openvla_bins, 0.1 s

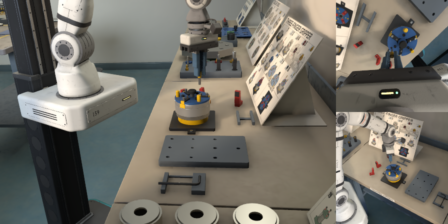R 99 -126 1086, 5 92 39, -84 25 -49, 11. Base. Camera 468, -5 -92 -39

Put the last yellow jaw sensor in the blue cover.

128 131 130 128 128 128 0 128 128 128
